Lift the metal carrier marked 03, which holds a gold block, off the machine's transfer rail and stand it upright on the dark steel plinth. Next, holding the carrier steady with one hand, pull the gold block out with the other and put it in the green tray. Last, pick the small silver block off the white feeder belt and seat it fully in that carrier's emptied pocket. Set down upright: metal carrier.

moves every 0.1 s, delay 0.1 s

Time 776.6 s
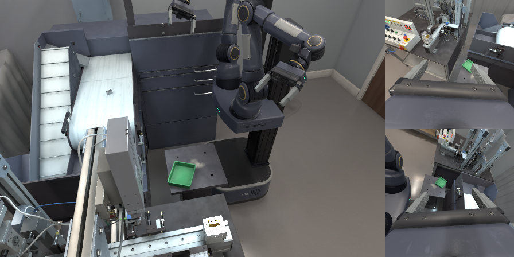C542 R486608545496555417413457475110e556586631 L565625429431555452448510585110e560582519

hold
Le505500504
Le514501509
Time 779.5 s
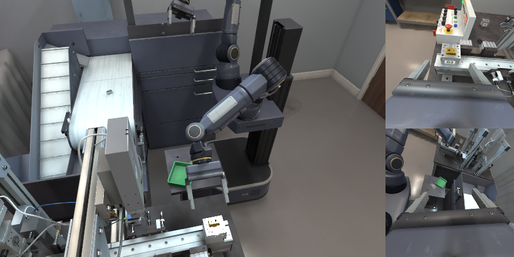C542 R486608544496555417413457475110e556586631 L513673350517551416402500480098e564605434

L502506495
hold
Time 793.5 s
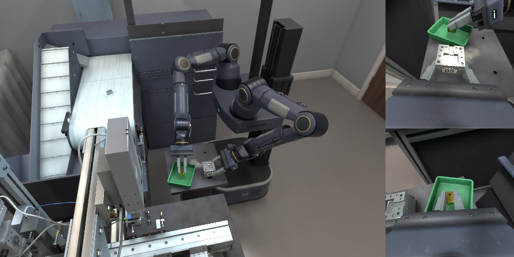C542 R485741435502560420400500498017e483657545 L520744443418556487484500599060e608650422

R500509501
R501503501
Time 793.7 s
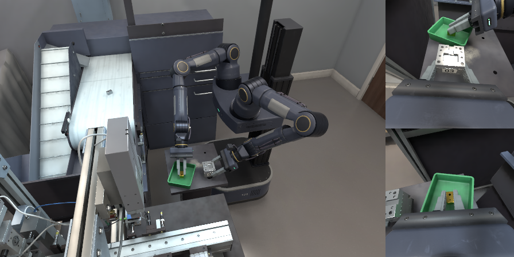C542 R485744435502560420400500498017e482663546 L520744443418556487484500599060e608650422

hold
hold
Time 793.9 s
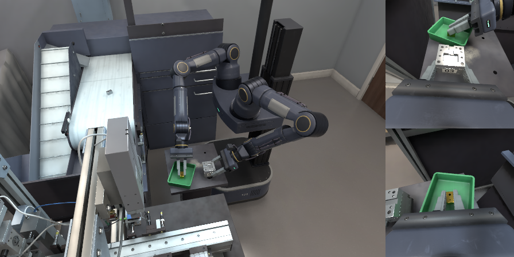C542 R485744435502560420400500498017e482664546 L520744443418556487484500599060e608650422

R501500501501500500517
hold
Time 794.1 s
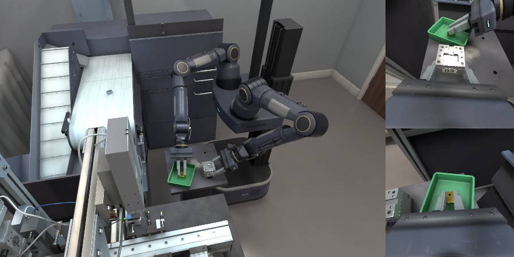C542 R485744435502560420400500498017e482664546 L520744443418556487484500599060e608650422

R501500501500500500500
hold
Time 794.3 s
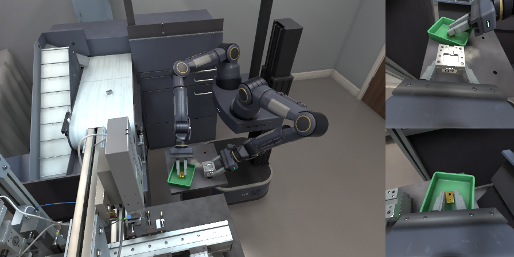C542 R485745435502561421400500498030e482665546 L520744443418556487484500599060e608650422

R501497501
R500489504
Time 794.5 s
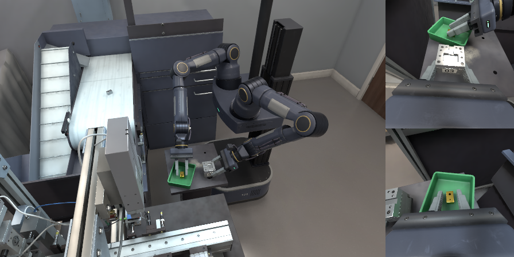C542 R485745435502560420400500498034e482665546 L520744443418556487484500599060e608650422

R500478507
R500462512
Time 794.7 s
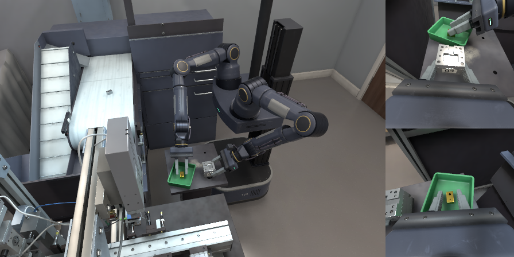C542 R485742436502560420400500498034e482663546 L520744443418556487484500599060e608650422

R501453517500500500524
R495450523500502500500
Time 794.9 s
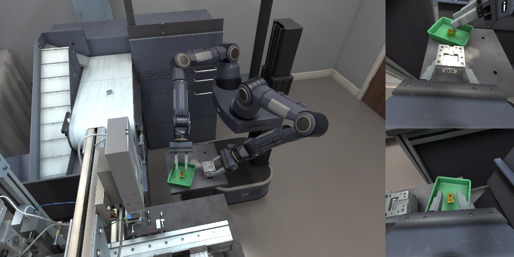C542 R485734438502560420400500498034e483653546 L520744443418556487484500599060e608650422

R488454529500504500500
R480461533500506500500e503455526
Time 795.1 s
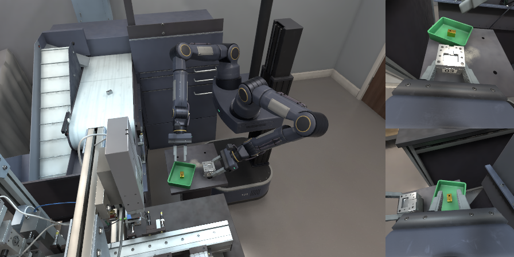C542 R483724443500560420400500500034e484640548 L520744443418556487484500599060e608650422

R472466538500508500500e500463530
R469471540500509500500e500469532
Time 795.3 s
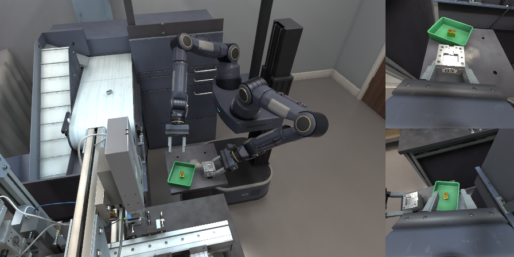C542 R478716450496560420400500505058e485630553 L520744443418556487484500599060e608650421

R468471539500509500500e500472533
R467471540500509500500e499476537
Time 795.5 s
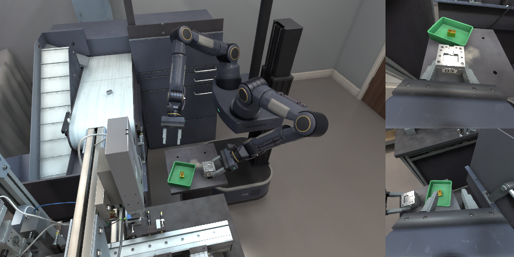C542 R471710458491560420401500511058e485623559 L520744443418556487484500599060e608650422

R467470540500509500500e498480540
R468471539500509500500
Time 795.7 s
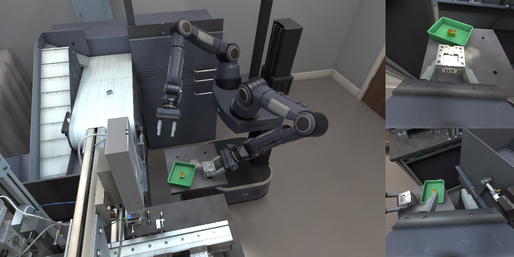C542 R464704466486560421402500518058e485618567 L520744443418556487484500599060e608650421

R467470539500509500500
R468472539501509500500
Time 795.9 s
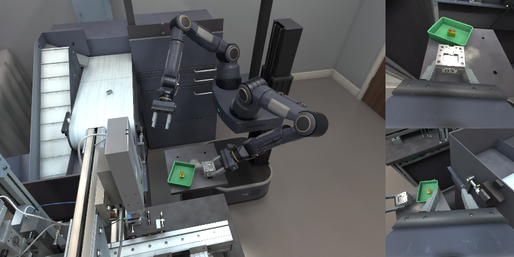C542 R457698474481560422403500524058e485614576 L520744443418556487484500599060e608650422

R467473540500509500500
R467475540500509500500
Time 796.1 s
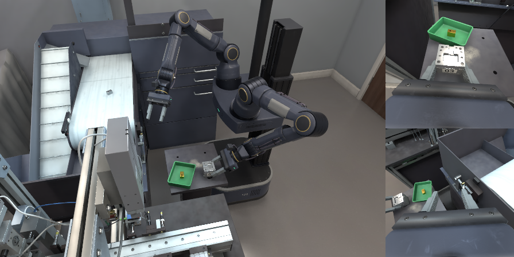C542 R450693481476560424405500530058e483613586 L520744443418556487484500599060e608650422

R464477541500509500500
R462479541500510500500
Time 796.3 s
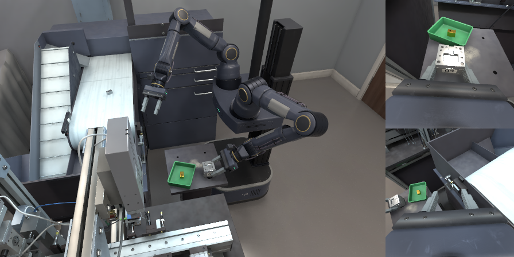C542 R443688489471560426407500536058e482614596 L520744443418556487484500599060e608650422

R461483542500510500500
R461486541500511500500
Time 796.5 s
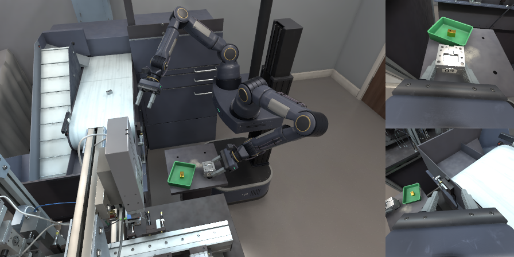C542 R435684498466560428410500543058e482615604 L520744443418556487484500599060e608650422

R459489542500511500500
R459492540500511501500
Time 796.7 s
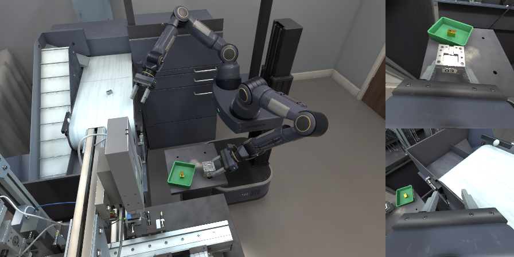C542 R426681506460561431413500550058e482616610 L520744443418556487484500599060e608650422

R457495541500511501500
R457496540500511500500e500506513
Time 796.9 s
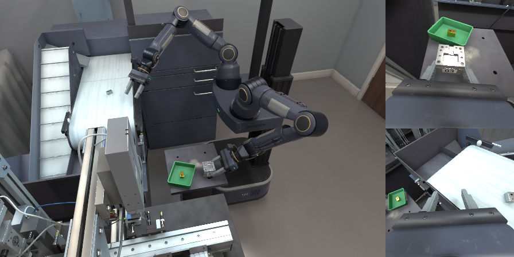C542 R417680514455560434417500557058e483617615 L520744443418556487484500599060e608650422

R457497541499511500500
R459499540500511500500
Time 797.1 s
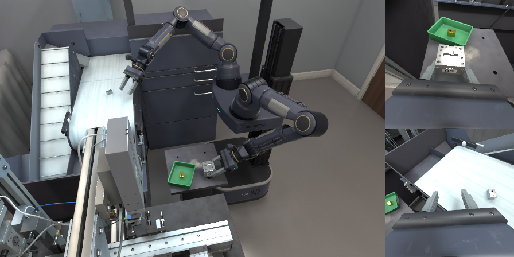C542 R408679522450561438422500563058e482619618 L520744443418556487484500599060e608650422

R461501538500510500500
R465505534500507501500
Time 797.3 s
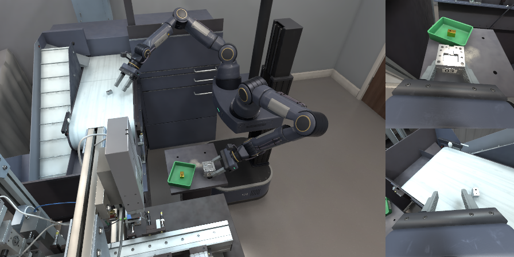C542 R399679530446561442427500568058e482621620 L520744443418556487484500599060e608650422

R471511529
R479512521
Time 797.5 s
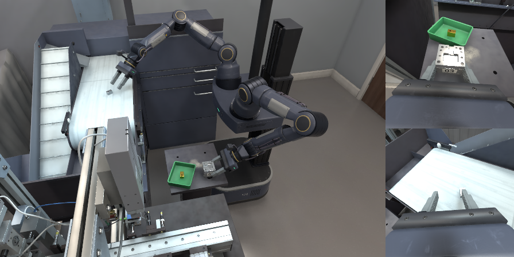C542 R392681537443560444430500571058e480625622 L520744443418556487484500599060e608650422

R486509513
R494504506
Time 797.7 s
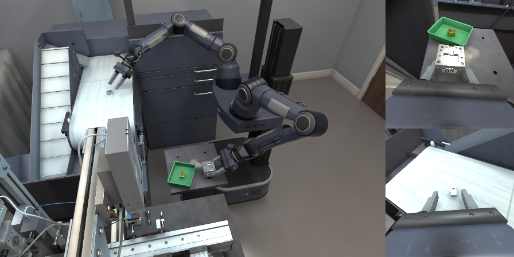C542 R388684540443560444430500571058e479630624 L520744443418556487484500599060e608650422

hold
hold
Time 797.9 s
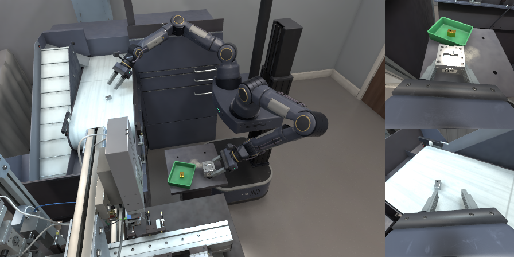C542 R387684541443560444430500571058e478632624 L520744443418556487484500599060e608650422

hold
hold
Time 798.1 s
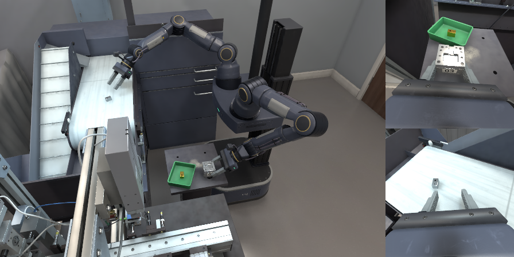C542 R387684541443560444430500572058e478632625 L520744443418556487484500599060e608650422

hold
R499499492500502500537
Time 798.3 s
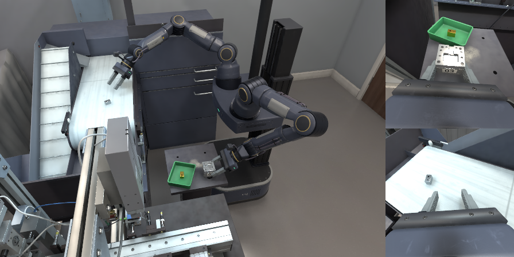C542 R387684541443560444430500572058e478632625 L520744443418556487484500599060e608650422

R498499481500503500500
R497499467500505500500
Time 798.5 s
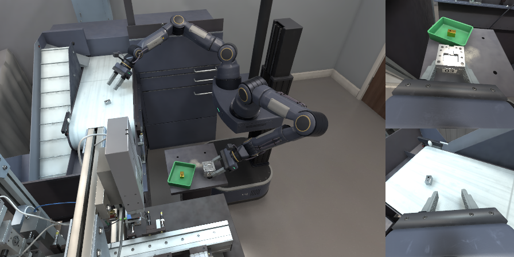C542 R387685539442560445431500573058e478632623 L520744443418556487484500599060e608650422

R496501460500507500500
R496502457500507500500
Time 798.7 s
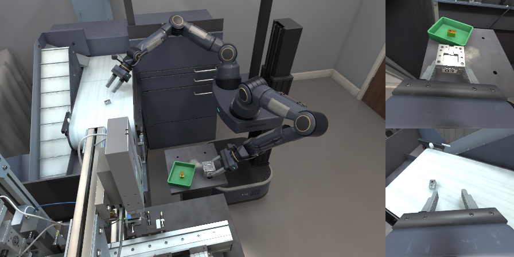C542 R386685532440560447434500575058e476629617 L520744443418556487484500599060e608650422

R497504463500505500500
R498504472500503500500
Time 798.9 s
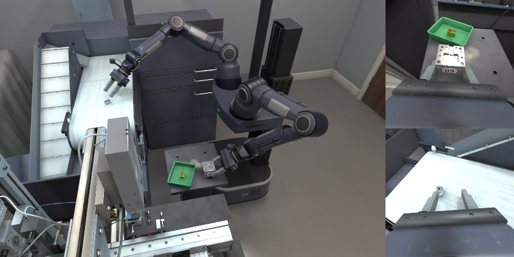C542 R385686523438560450438500578063e475627607 L520744443418556487484500599060e608650422

R499503482500502500500
R500500492
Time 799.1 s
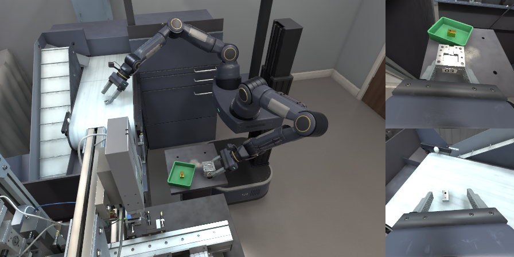C542 R385686518437561451439500579092e475627600 L520744443418556487484500599060e608650422

hold
hold
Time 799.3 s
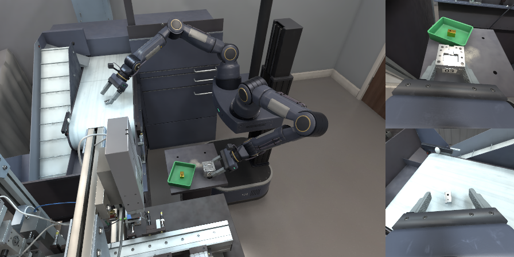C542 R385687516437561452439500580095e474627597 L520744443418556487484500599060e608650422

R500502499500501501460
R500505497500501501460
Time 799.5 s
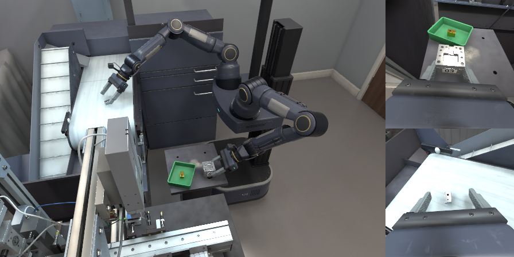C542 R385687516437561452440500580095e475627597 L520744443418556487484500599060e608650422

R501507496500501500460
R500506497500502500500
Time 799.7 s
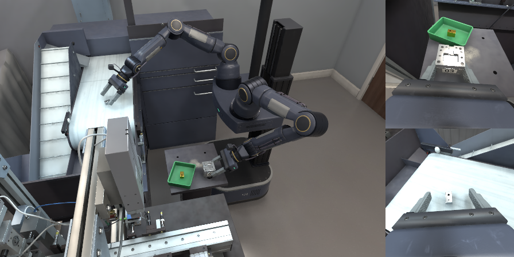C542 R384688515436560452440500580095e475627596 L520744443418556487484500599060e608650422

hold
R501500500499500500460
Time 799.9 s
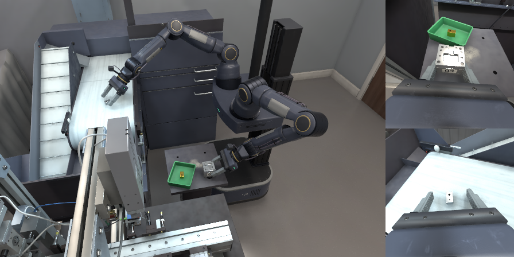C542 R384690514435560453441500581076e474627594 L520744443418556487484500599060e608650422

R501499501499500500471
R501499501500500500460
